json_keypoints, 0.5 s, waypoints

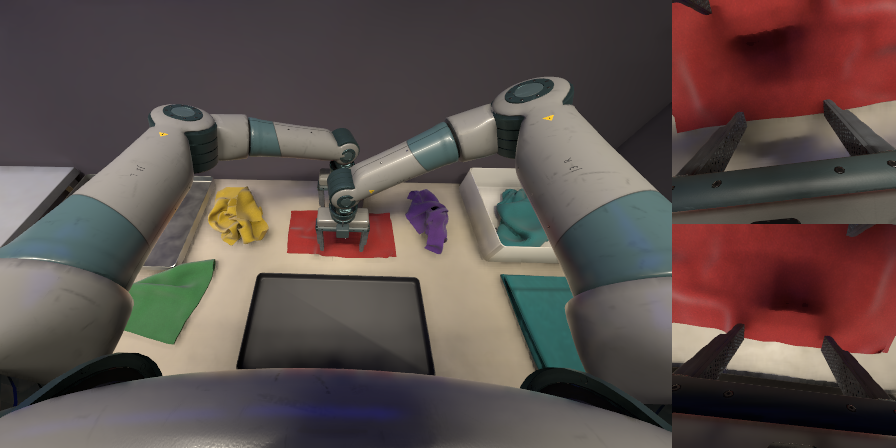R 491 -5 38, 0 0 -100, 0 -100 0, 110. L 634 1 39, 0 0 -100, 1 100 0, 110. Base. Camera 129 2 690, 56 2 -83, 3 -100 0
{"right": {"points": [491.3, -4.6, 158.4, 491.1, 60.2, 38.4, 491.1, -69.3, 38.4]}, "left": {"points": [634.3, 0.6, 158.8, 634.2, 65.6, 38.9, 633.5, -64.0, 38.7]}, "base": [0.0, 0.0, 0.000]}

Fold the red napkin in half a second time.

{"right": {"points": [491.7, -4.5, 130.1, 492.1, 60.6, 10.2, 492.0, -69.0, 9.9]}, "left": {"points": [635.4, 0.5, 130.4, 635.8, 65.3, 10.4, 635.2, -64.2, 10.4]}, "base": [0.0, 0.2, 0.000]}
